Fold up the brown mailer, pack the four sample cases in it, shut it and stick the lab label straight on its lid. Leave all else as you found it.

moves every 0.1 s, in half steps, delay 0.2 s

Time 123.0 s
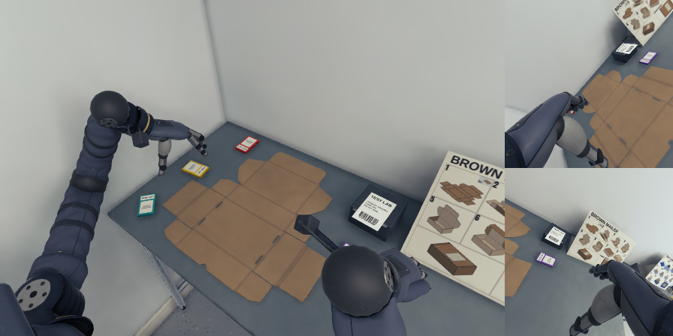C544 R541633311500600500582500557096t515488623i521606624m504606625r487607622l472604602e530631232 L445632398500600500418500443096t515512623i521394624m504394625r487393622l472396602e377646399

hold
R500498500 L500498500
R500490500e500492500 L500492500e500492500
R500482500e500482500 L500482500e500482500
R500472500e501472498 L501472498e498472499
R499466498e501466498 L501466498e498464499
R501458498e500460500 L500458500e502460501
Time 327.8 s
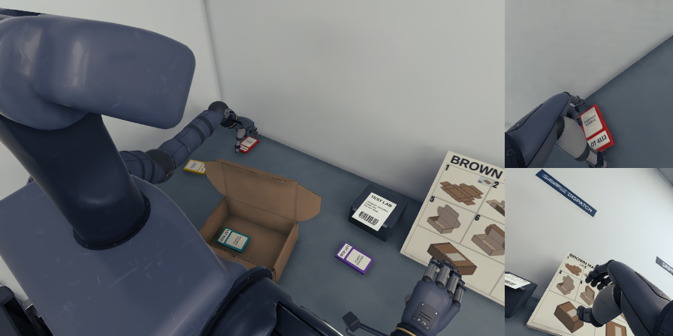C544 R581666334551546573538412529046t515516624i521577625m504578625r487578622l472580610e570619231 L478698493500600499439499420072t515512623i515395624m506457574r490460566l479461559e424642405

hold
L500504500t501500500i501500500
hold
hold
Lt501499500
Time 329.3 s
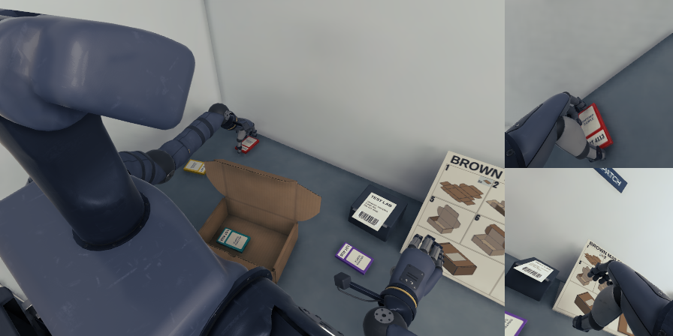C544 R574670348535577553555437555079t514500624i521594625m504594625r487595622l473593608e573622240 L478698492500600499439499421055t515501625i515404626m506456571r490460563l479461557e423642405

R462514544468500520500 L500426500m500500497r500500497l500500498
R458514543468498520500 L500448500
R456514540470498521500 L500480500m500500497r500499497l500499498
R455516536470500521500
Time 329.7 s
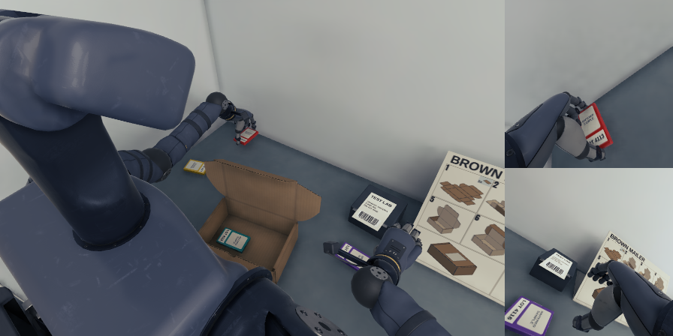C544 R566674357522592533562460567080t515500624i521594625m504594625r487595622l473593608e575627254 L478684492500600500439500420055t515500625i515404626m506456567r490460559l479461554e421641406

R455522529468500520500
R466536520468498520500e497510565 Lm500499498r499499499l500499499
R478548513470498519500e497506549
R490536506480500511500
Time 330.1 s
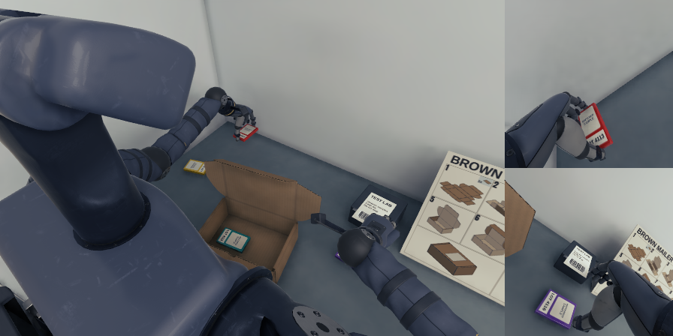C544 R556678364507599511566487574080t515500624i521594625m504594625r487595622l473593608e575631269 L478683492500600500439500420055t515500625i515404626m506456564r490459557l479460552e421641407

R498514501493500504500 Lr500499499l500499499
hold
R501498498
hold
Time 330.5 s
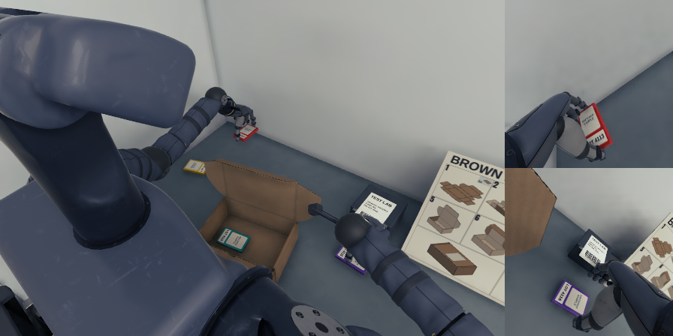C544 R554684365500600500566500575080t515500624i521594625m504594625r487595622l473593608e575632273 L478684492500600500439500420055t515500625i515404626m506455563r490458556l478458551e421641407

hold
L500498500
hold
L500496500
L500498500
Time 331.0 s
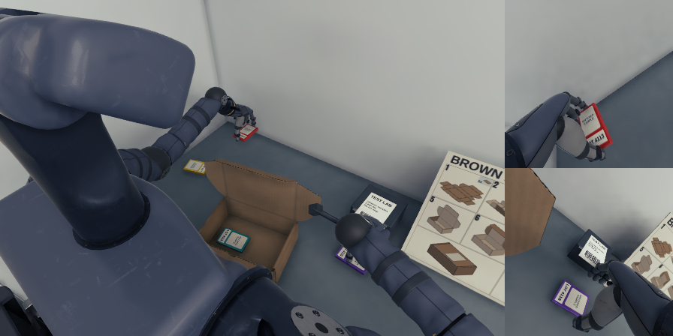C544 R554684365500600500566500575080t515500624i521594625m504594625r487595622l473593608e575632273 L478683492500600500439500420055t515500625i515404626m506455563r490458556l478458551e421641407

hold
hold
Rm500499500
Rt500498500i498503500m500489499r500494500l500502499
Rt500494500i496507500m500464484r500471493l501486503
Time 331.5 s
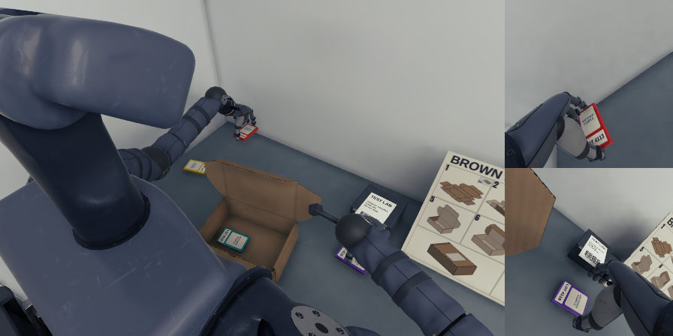C544 R554684364500600500566500575079t515500624i521594625m504594625r487595622l473593608e575632273 L478683492500600500439500420055t515500625i515404626m506455563r490458556l478458551e421640407

Rt500490500i495510499m501456465r502450471l505458493
Rt501491499i496508498m502466455r502457453l506448467
Rm502486467r502478455l503467451
Rr501495478l501491463
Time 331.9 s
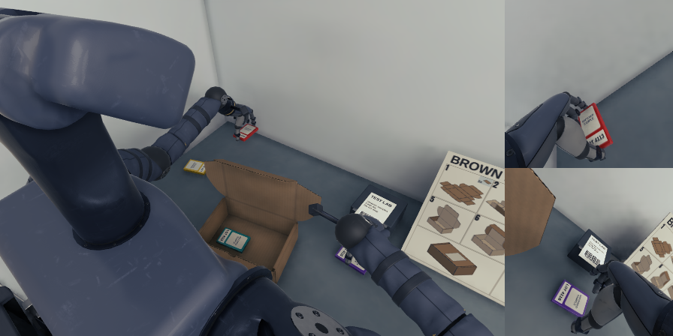C544 R554684364500600500566500575071t515490623i516605624m505547591r489545593l478547600e575632273 L478683492500600500439500420055t515500625i515404626m506455563r490458556l478458551e421640407

Rm500499495l499503484
Rr501500498l500501495
Rr500500496l501500497
Rl501500498
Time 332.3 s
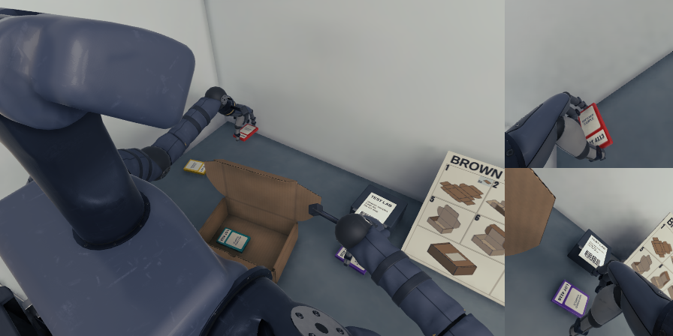C544 R554684364500600500566500575070t515488623i515602625m506544575r490540570l478539562e575632273 L478683492500600500439500420055t515500625i515404626m506455563r490458556l478458551e421640407

hold
hold
hold
R498528501t500510502i500495501
R498554501i500495501
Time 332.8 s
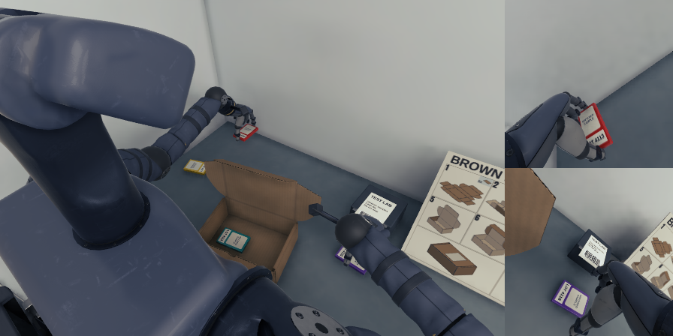C544 R554684364500600500566500575070t515488623i515602625m506543575r490540566l479539560e575632273 L478683492500600500439500420055t515500625i515404626m506455563r490458556l478458551e421640407

R498560501t500508501i500497500
R500548500t500504500i500502499
R500538500i500504498
R498530499i500506498
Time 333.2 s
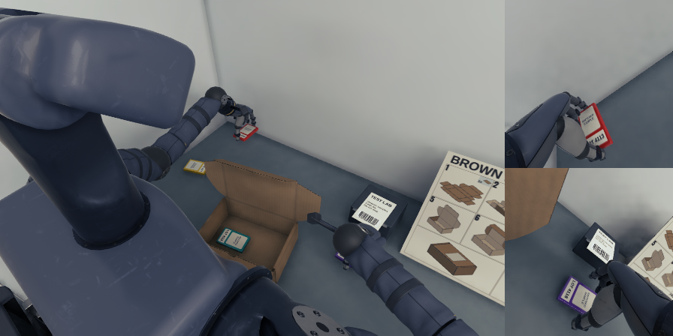C544 R554695365500600500566500575055t515498625i515593627m506543575r490540566l479539560e572636273 L478683492500600500439500420055t515500625i515404626m506455563r490458556l478458551e421640407

R500516500t500509501i500499500m500500499r500501499l500500499
Rt500523500i500483501m500500497r500500497l500500497
R501506498t502539497i502467499
Rt502539494i502467496m500500497r500500497l501500497
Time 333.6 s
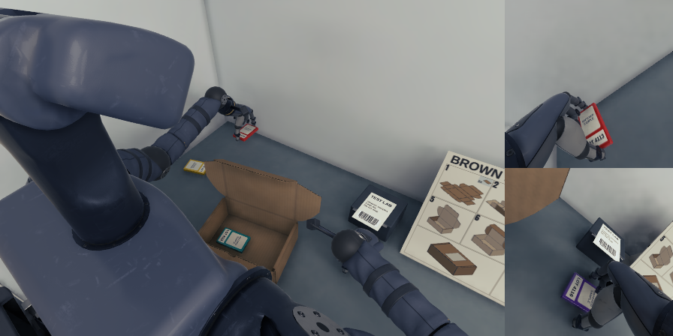C544 R553698365500600500566500575047t515504625i515588628m506543573r490540565l479539558e571637273 L478683492500600500439500420055t515500625i515404626m506455563r490458556l478458551e421640407

Rt503541489i503469491m500500497r500500497 L502494499
Rt503541489i504466487m500500497r500500497l501501498 L507456487
R501510496498500501500t504546485i505458483m500500497r500500497l500501498 L515414475
Rt505548483i506454482m501500497r500500497l500500498 L521398458
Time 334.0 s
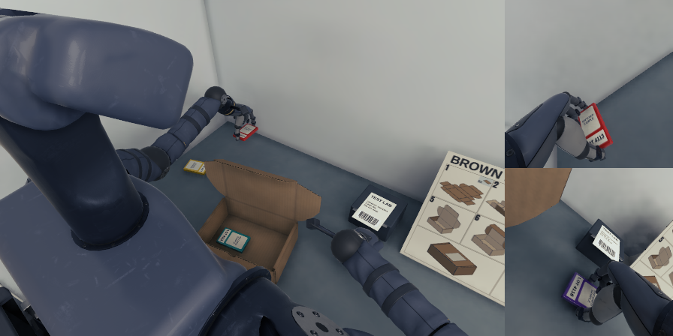C544 R553698365501600501566499575031t515516625i515580627m506544569r490540562l479540555e571637273 L478680491500600500439500421055t515500625i515404626m506455563r490458556l478458551e420641407

Rt505549482i505453482m501500497l500500498 L527404445
R503502497m500500497r500501497l500501498 L532410436
R503490497t505547483i508454484m500500497l500501498 L535412431500502500500
R502472499t504545484i508454485m500501498e512484501 L538418425
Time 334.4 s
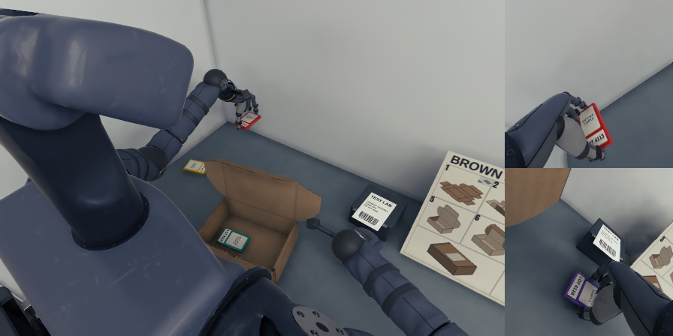C544 R553698365500600500566500575030t515518625i513582626m507544565r490540558l479540553e571637273 L483659481500600500439500420055t515500625i515404626m506455563r490458556l478458551e419640407

R500452500t504543485m500501498r500501499l500501499 L538422421
R500434500t504545483i508452483m500501499 L539428415
R498420499 L540440413
R494414492t503545484i508452484r499502499 L541476418
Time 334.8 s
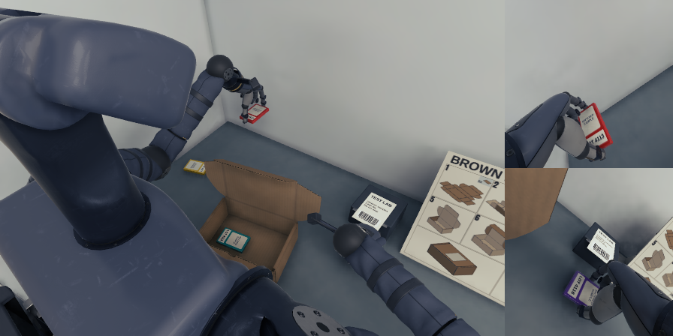C544 R554689365500600500566500575030t515518625i513582626m507545563r490541557l478542551e573634273 L491643464500600501439501421055t515500625i515404626m506455563r490458556l478458551e422640407

R489412487t503544485i508454486e520468503 L535510429
R485420479t503543485 L520518456
R483434477 L506506485
R488462484t503541486i507456487
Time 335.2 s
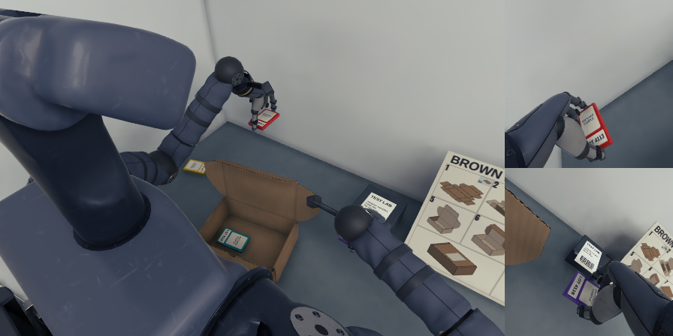C544 R552671362500600500566500575030t514518625i513582625m507545563r490543556l478542551e577628274 L498641450500600501439501421055t515500625i515404626m506455563r490458556l478458551e426643404

R495486495t502540487i507457488 L500500500
Rt503541486i503455486
Rt509544484i498450482
Rt512545483i501449481 B499500501
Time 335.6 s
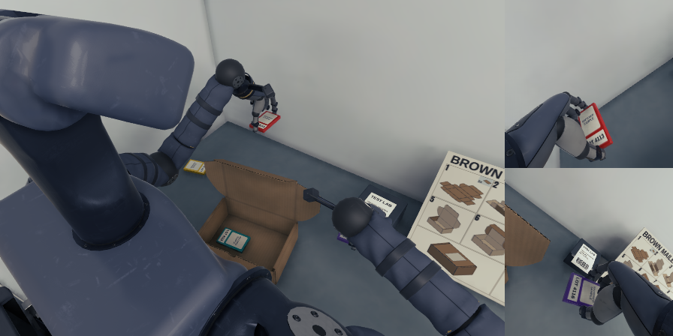C544 R550666360500600500566500575029t508519624i520582626m507545563r490543556l478542551e578626273 L498641450500600500439500421055t515500625i515404626m506455563r490458556l478458551e427643404

Rt514545483 B492500506
Ri502451483 B478500516
Lt503459496r500499500 B463499529
R489494493 L488492491 B451498540
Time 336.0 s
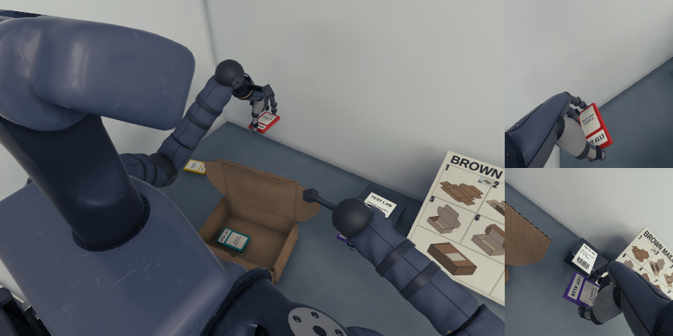C544 R548667359499600499565501576030t515519625i516583626m507545563r490543556l478542551e575626272 L495642448500600500440499420055t515500625i515404626m506455563r490458556l478458551e423643400

R487492493 B444497545
B441497545
B445497542
B453498535
